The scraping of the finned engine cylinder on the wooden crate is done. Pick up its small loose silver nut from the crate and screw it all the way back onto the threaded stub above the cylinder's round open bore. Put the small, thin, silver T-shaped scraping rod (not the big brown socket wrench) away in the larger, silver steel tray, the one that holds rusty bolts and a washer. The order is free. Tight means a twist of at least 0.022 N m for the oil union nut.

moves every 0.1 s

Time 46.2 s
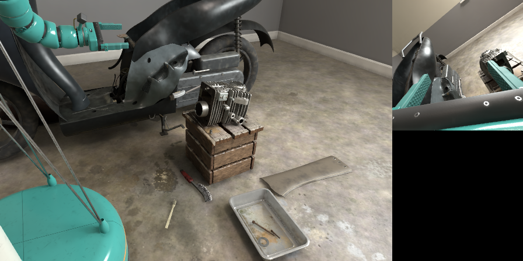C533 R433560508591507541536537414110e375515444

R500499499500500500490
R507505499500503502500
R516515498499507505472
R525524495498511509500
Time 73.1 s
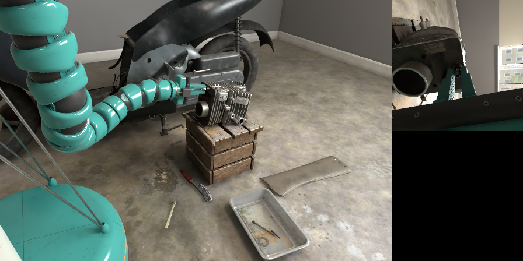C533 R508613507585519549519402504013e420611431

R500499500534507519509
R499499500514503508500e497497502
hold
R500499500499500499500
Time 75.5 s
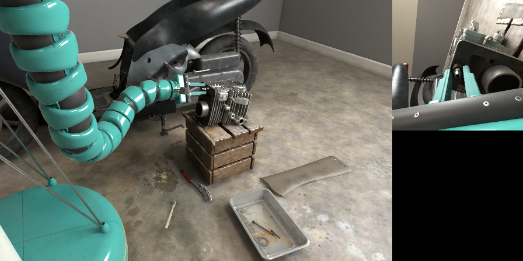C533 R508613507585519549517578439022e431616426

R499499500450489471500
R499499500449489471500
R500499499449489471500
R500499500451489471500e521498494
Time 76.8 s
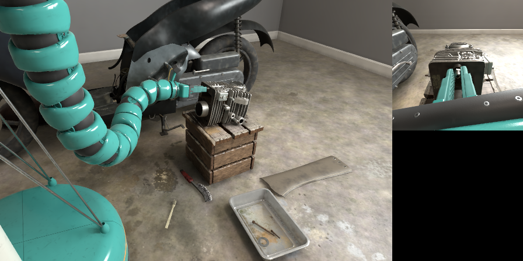C533 R508613507585519549552480417013e444616423

hold
R500499500501500501500
R500499500517504509495
R500500500536508520504
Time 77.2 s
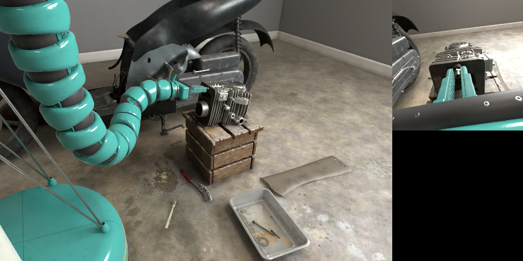C533 R508613507585518549550499413013e443616423

R500499500548511527500
R500500500550511530500
R500499500551511530500e476498508
R499499500551511530500
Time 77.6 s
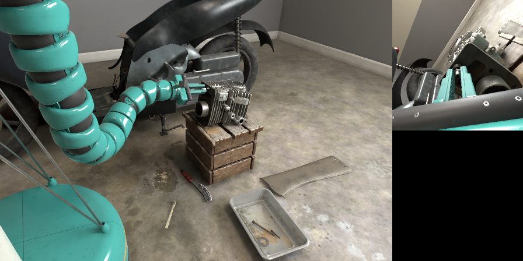C533 R508613507585519549526566430013e434617425

R500499500551512530500
R499499500551512530500
R499499500551511529500
R499499500551511529500
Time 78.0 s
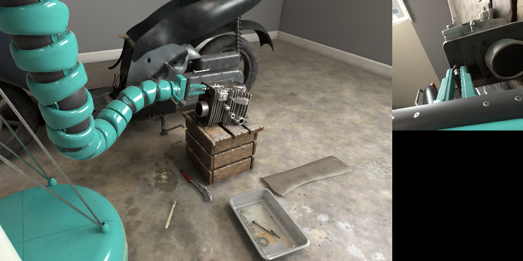C533 R508613506585518549482598495013e427615428

R499499500550511530500
R500499500550511530500
R500498500551511529500
R500498500551511529500
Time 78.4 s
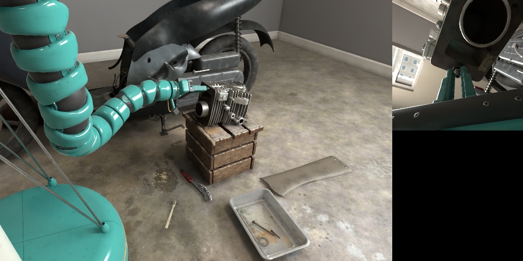C533 R508613507585519549449551569013e424613430

R500498500551511529500
R500498500551511529500e493495504
R500498500551511529500
R500498500550511529500
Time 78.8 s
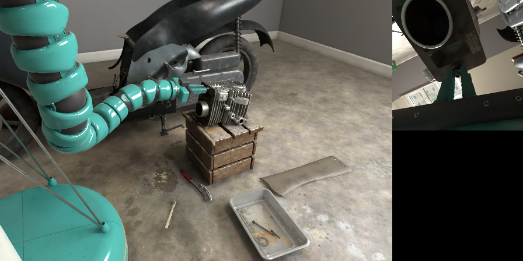C533 R508613507585519549458468585013e421611431

R500498500550511529500
R500498500551511528500
R500498500551512528500
R500498500551512529500
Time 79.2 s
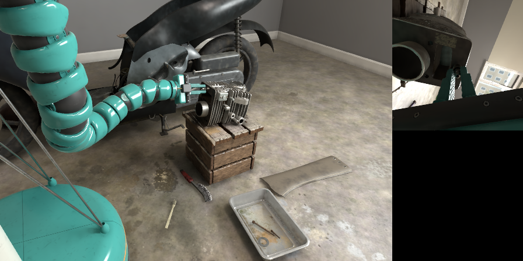C533 R508613507585519549498409541013e420611432

R500499500551511529500
R500499500550511528515
R500499500534508519509
R500499499514503508500
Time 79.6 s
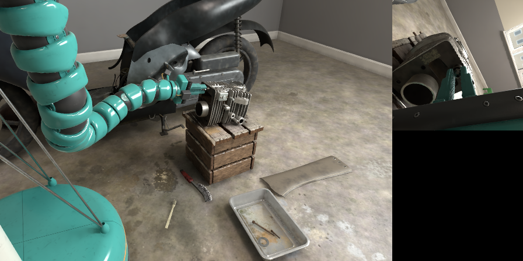C533 R508613507585519549531406483013e420610432

hold
hold
hold
R499499500499500499500
R499499500483497490500e499499501
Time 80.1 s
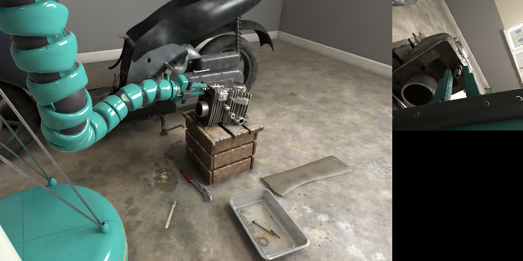C533 R509613507585519549531406483022e420610432

R499499500464492479500
R499499500452489472500
R499499500450489471500e500500500
R500499500449489471500
